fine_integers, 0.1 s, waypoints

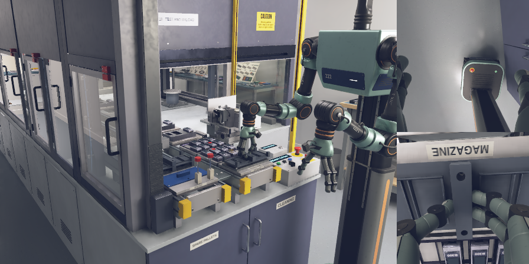R 377 -303 210, 2 0 -100, 96 27 2, 16, tips 0 -17 144, 12 16 146, -12 16 146. L 428 230 309, 13 1 -99, 2 -100 0, 126, tips 0 75 145, 12 -74 147, -12 -74 147. Base. Camera 1206 1063 798, -37 -88 -29, -92 39 0
37695,-30289,21014,18914,24893,211,1634,0,-1705,14411,1151,1639,14603,-1152,1639,14603,42756,23014,30939,-31303,-243,-2030,12610,0,7515,14544,1151,-7409,14653,-1152,-7409,14653,0,0,0

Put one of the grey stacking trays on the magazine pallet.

37826,-30733,20523,18911,24889,220,202,0,-1,13632,1151,189,14072,-1151,189,14072,42703,22982,30979,-31299,-243,-2037,12610,0,7515,14544,1152,-7410,14652,-1152,-7410,14652,53,20,1
